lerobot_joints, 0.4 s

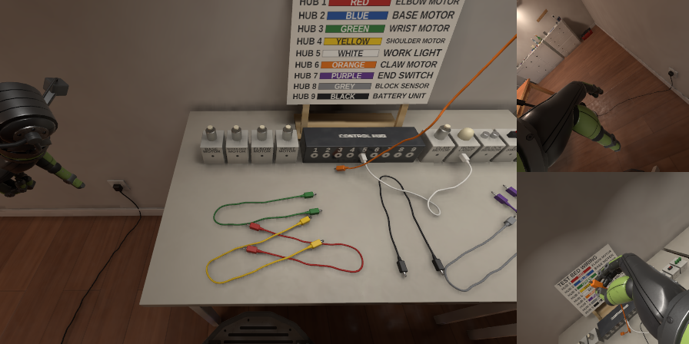R joints 125 88 -79 117 -98 66 -77, 452 -357 497, 65 65 -40, 70 -71 -1, 5, tips 14 37 124, 25 58 126, 5 57 125, -10 43 56, -22 42 51. L joints 126 70 -133 121 -111 102 -44, 382 425 148, 3 0 -100, -1 -100 0, 96, tips 15 12 123, 23 -106 124, 6 -106 125, -10 -40 66, -21 -39 60. Torso joints 389. Base. Head 0 52. Camera 96 0 551, 62 0 -79, 0 -100 0
{"right_j1.pos": 124.8, "right_j2.pos": 87.9, "right_j3.pos": -78.6, "right_j4.pos": 116.5, "right_j5.pos": -98.0, "right_j6.pos": 65.8, "right_j7.pos": -76.8, "right_grip.pos": 6, "right_thumb_x.pos": 14.4, "right_thumb_y.pos": 36.7, "right_thumb_z.pos": 124.1, "right_index_x.pos": 24.7, "right_index_y.pos": 57.6, "right_index_z.pos": 125.6, "right_middle_x.pos": 5.1, "right_middle_y.pos": 56.6, "right_middle_z.pos": 125.0, "right_ring_x.pos": -10.1, "right_ring_y.pos": 43.1, "right_ring_z.pos": 55.9, "right_little_x.pos": -21.8, "right_little_y.pos": 41.5, "right_little_z.pos": 51.4, "left_j1.pos": 126.1, "left_j2.pos": 70.2, "left_j3.pos": -133.0, "left_j4.pos": 121.2, "left_j5.pos": -111.3, "left_j6.pos": 102.5, "left_j7.pos": -43.8, "left_grip.pos": 100, "left_thumb_x.pos": 15.1, "left_thumb_y.pos": 12.3, "left_thumb_z.pos": 123.0, "left_index_x.pos": 23.3, "left_index_y.pos": -105.6, "left_index_z.pos": 124.3, "left_middle_x.pos": 6.0, "left_middle_y.pos": -106.1, "left_middle_z.pos": 125.3, "left_ring_x.pos": -9.8, "left_ring_y.pos": -39.8, "left_ring_z.pos": 66.1, "left_little_x.pos": -21.5, "left_little_y.pos": -39.0, "left_little_z.pos": 59.9, "t1.pos": 389.4, "forward.pos": 0.0, "left.pos": 0.0, "turn_left.pos": 0.0, "pan.pos": 0.0, "tilt.pos": 51.9}

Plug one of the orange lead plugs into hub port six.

{"right_j1.pos": 140.6, "right_j2.pos": 80.4, "right_j3.pos": -85.0, "right_j4.pos": 107.7, "right_j5.pos": -99.7, "right_j6.pos": 70.5, "right_j7.pos": -71.2, "right_grip.pos": 0, "right_thumb_x.pos": 18.4, "right_thumb_y.pos": 63.6, "right_thumb_z.pos": 111.9, "right_index_x.pos": 21.4, "right_index_y.pos": 43.4, "right_index_z.pos": 119.7, "right_middle_x.pos": 5.0, "right_middle_y.pos": 44.3, "right_middle_z.pos": 118.9, "right_ring_x.pos": -10.4, "right_ring_y.pos": 42.6, "right_ring_z.pos": 56.0, "right_little_x.pos": -21.1, "right_little_y.pos": 40.7, "right_little_z.pos": 52.2, "left_j1.pos": 126.3, "left_j2.pos": 70.3, "left_j3.pos": -132.9, "left_j4.pos": 121.2, "left_j5.pos": -111.2, "left_j6.pos": 102.7, "left_j7.pos": -44.0, "left_grip.pos": 100, "left_thumb_x.pos": 15.0, "left_thumb_y.pos": 11.9, "left_thumb_z.pos": 123.1, "left_index_x.pos": 23.1, "left_index_y.pos": -105.6, "left_index_z.pos": 124.3, "left_middle_x.pos": 6.0, "left_middle_y.pos": -106.2, "left_middle_z.pos": 125.3, "left_ring_x.pos": -9.8, "left_ring_y.pos": -39.9, "left_ring_z.pos": 65.9, "left_little_x.pos": -21.3, "left_little_y.pos": -39.0, "left_little_z.pos": 59.8, "t1.pos": 387.8, "forward.pos": 0.1, "left.pos": 0.0, "turn_left.pos": 0.0, "pan.pos": 0.0, "tilt.pos": 51.9}
